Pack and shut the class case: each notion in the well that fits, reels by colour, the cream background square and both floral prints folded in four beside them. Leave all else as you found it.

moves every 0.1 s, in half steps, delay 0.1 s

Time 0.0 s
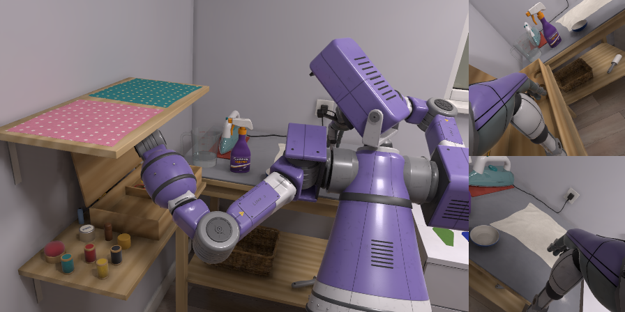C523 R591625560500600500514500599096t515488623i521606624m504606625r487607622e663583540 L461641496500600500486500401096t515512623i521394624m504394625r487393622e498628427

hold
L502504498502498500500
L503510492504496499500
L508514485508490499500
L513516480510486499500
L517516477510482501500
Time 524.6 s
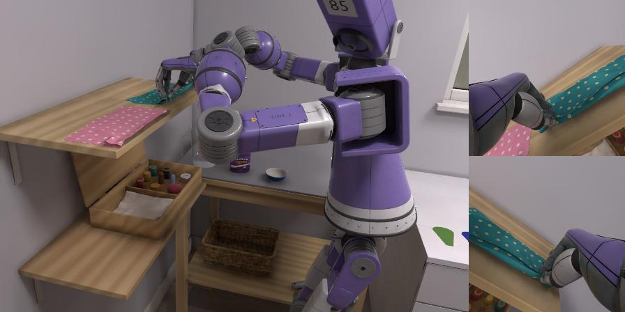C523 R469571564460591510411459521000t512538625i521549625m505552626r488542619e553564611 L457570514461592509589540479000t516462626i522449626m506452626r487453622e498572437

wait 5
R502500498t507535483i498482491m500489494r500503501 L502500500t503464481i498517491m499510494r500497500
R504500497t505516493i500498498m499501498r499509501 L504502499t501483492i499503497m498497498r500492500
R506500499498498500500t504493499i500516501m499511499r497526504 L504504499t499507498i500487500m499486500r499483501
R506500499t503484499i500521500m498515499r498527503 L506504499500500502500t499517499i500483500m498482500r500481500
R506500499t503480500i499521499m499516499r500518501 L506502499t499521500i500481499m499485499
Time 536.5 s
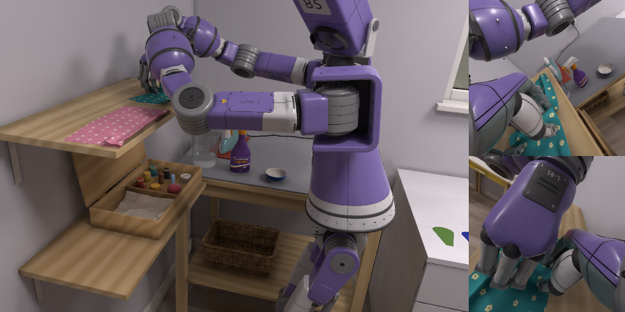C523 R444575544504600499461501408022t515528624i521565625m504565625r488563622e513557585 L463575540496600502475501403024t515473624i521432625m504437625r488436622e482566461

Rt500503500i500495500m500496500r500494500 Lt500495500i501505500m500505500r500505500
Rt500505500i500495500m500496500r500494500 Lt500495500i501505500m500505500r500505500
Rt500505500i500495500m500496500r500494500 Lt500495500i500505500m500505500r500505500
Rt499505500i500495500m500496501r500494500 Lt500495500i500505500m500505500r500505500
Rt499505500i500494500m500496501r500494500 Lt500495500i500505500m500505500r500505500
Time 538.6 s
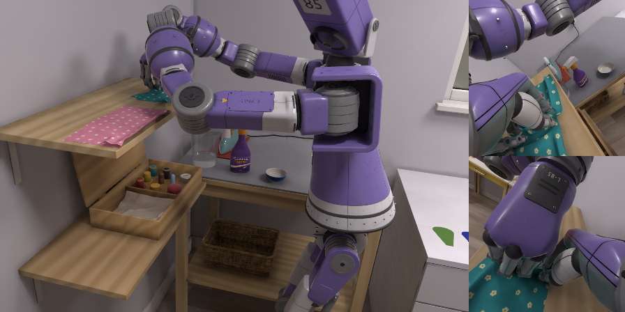C523 R444574544504600498460500408000t516540625i523553626m505550625r488547621e513557585 L462574540496600501475500403000t514462626i521447626m505450627r487451623e482565461

R499452504493500505500 L500456498508498497500
R500454502492500503500i496476488 L502456498508498497500
R498452502492500503500 L500454498508500497500
R497460505492500503500 L500460498506500497500
R497480505 L500478500
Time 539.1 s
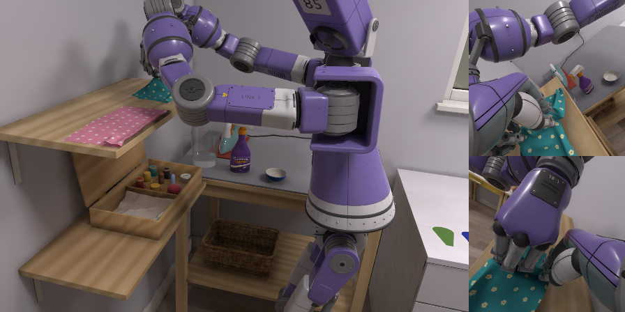C523 R444562545501600492460493409000t516540625i522553626m505550625r488547621e513552584 L462563540498600508476507403000t514462626i521447626m505450627r487451623e482561462

L502494500502500500500
R498500502
hold
hold
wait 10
R500496502498500500500 L500496500502498500500
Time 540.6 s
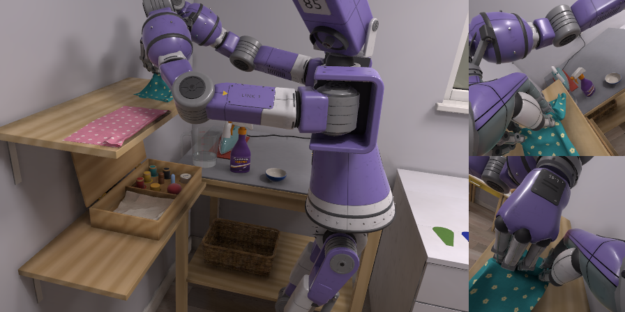C523 R444561545500600491460491409000t516540625i522553626m505550625r488547621e513551584 L462561540498600509475508403000t514462626i521447626m505450627r487451623e482559462

R500492502494498501500 L500490498504498499500
R502486502490498503500 L500482498508498497500
R504480499488498504500 L502476498512498496500
R506474499487498506500 L503470495516498496500
R508468497485498506500 L505466493518498495500
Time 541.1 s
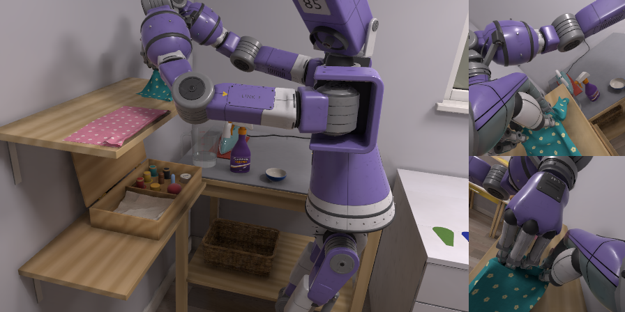C523 R445557545498599484462484409000t516540625i522553626m505550625r488547621e513551585 L462557540499599516477515404000t514462626i521447626m505450627r487451623e482559461

R510468497483500507500 L504464489518500495500
R510466497483500507500 L506466487518500495500
R507468493483500507500 L506468485518500495500
R504470489483500507500 L506468483518500497500
R504470485483500507500 L505470479518500497500
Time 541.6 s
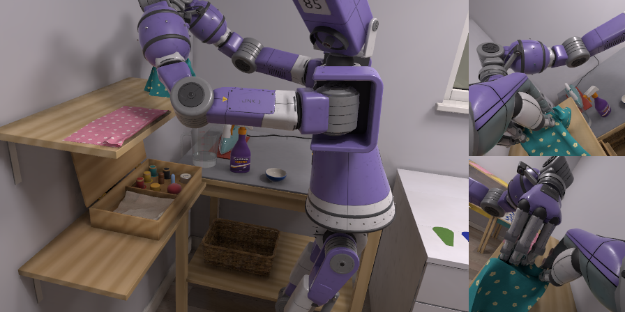C523 R447548542492595469463468413000t516540625i522553626m505550625r488547621e515553588 L464547537503595532478532408000t514462626i521447626m505450627r487451623e482561457

R504470483483500507500 L502472475518500495500
R499472478485500506500 L498472472516500496500
R496474470485500506500e497500496 L495474466516500496500
R492478463487500506500 L492480463514500496500
R492484461488500504500 L492484459512500496500
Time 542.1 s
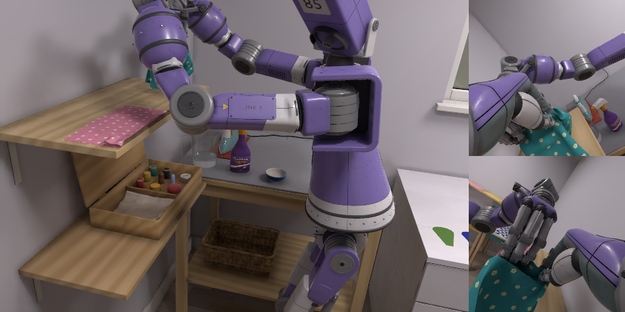C523 R446540536487589456466454418000t516540625i522553626m505550625r488547621e515554588 L464540530506589546480546414000t514462625i521447626m505450627r487451623e482564452

R492490461490500503500 L492488457510500497500
R490492461492500503500 L491494455508500497500
R492494459492500503500 L490496457506500499500
R491496455492500503500 L490496457506500499500
R492498457494500503500 L490498457506500499500e506504469
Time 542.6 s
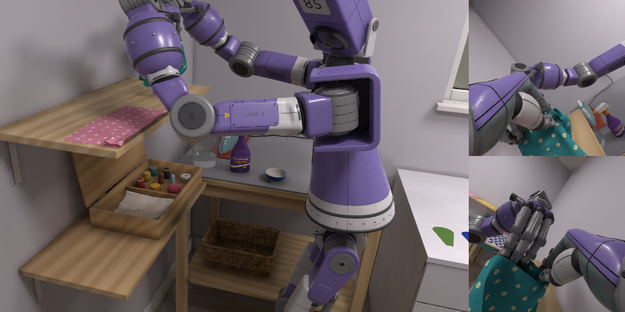C523 R444537525484584449467447422000t516540625i522553626m505550625r488547621e512556584 L461537519507585553480553417000t514462625i521447626m505450627r487451623e483566445

R492500459496500503500 L492498457
R491502465 L492498461502500498500
R492502473498500500500 L494500471502500498500
R493500483 L495502482
R496500488 L498500488
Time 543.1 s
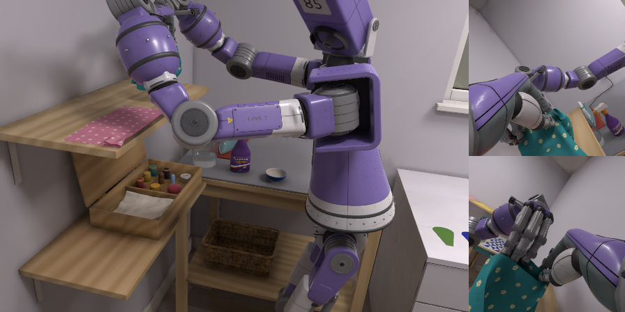C523 R442537515483583447468444423000t516540625i522553626m505550625r488547621e510556579 L459537510509583555481556419000t514462625i521447626m505450627r487452622e484567439

R497500494 L499500494
hold
hold
hold
hold
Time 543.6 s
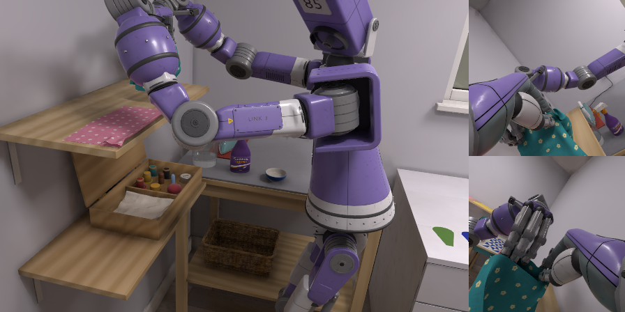C523 R441537514483583447468444424000t516540625i522553626m505550625r488547621e509556577 L459537509509583555481556419000t514462625i521447626m505450627r487452622e484568438

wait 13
B499500500
B496504500
B489509500
B482515501
B475521501
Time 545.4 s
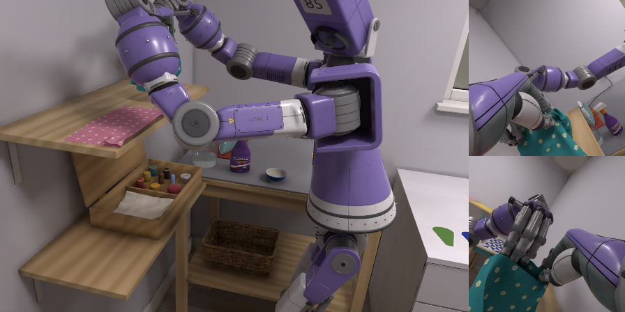C523 R442538513483583446468444424000t516540625i522553626m505550625r488547621e511556575 L460537508509583555481555419000t514462625i521447626m505450627r487452622e486568436

B469527501
B464531501
B461533501
B459534501
B458535502
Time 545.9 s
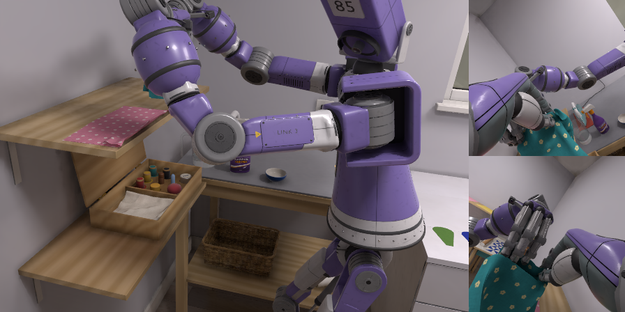C523 R456538494483583447468444423000t516540625i522553626m505550625r488547621e524556557 L473537488508583555481556419000t514462625i521447626m505450627r487452622e499568418

B457536502
B459534501
B462533501
B467529501
B471525501
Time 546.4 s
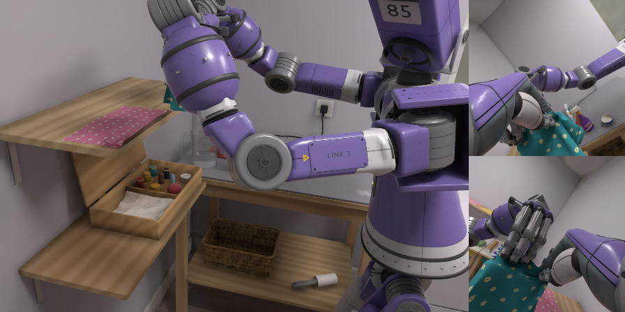C523 R474537469483583447469444423000t516540625i522552626m505550625r488547621e541556534 L491537464508583555482556419000t514462625i521447626m505450627r487452622e517568394

B477519501
B484513501
B491508500
hold
hold
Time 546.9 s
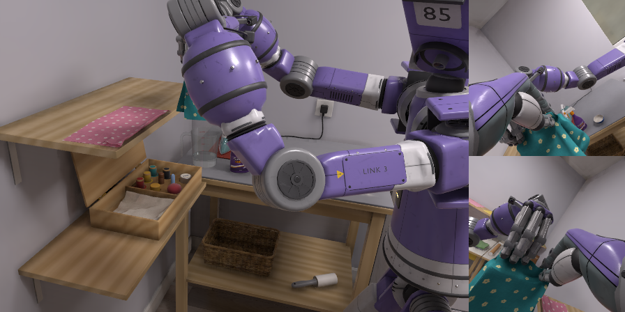C523 R483537457483583447469444423000t516540625i522553626m505550625r488547621e549556522 L500537452508583555482556419000t514462625i521447626m505450627r487452622e526568382

hold
hold
hold
hold
hold
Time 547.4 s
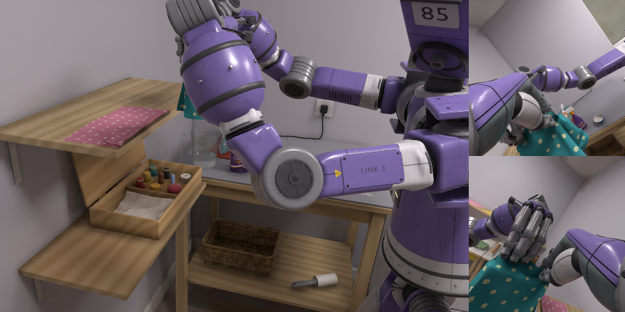C523 R482537458484583446469444423000t516540625i522553626m505550625r488547621e549556522 L499537453508583555482556419000t514462625i521447626m505450627r487452622e525568382

hold
hold
hold
hold
hold
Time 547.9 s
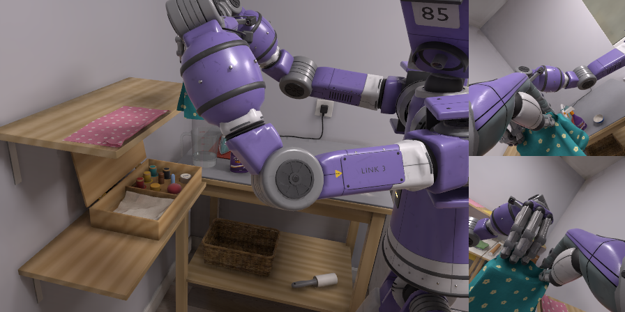C523 R482537458484583446469444423000t516540625i522553626m505550625r488547621e549556522 L499537453508583555482556419000t514462625i521447626m505450627r487452622e525568382

hold
hold
hold
hold
hold
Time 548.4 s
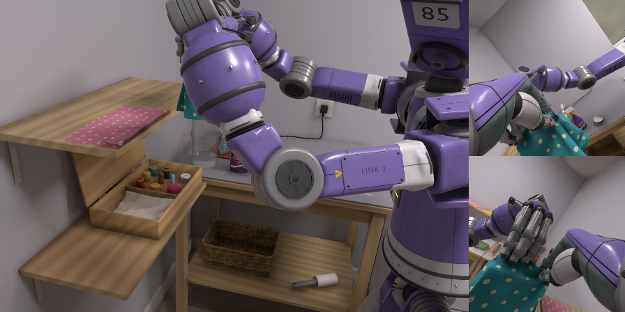C523 R482537458484583446469444423000t516540625i522553626m505550625r488547621e549556522 L499537453508583555482556419000t514462625i521447626m505450627r487452622e525568382

hold
hold
hold
hold
R500508500 L500508500
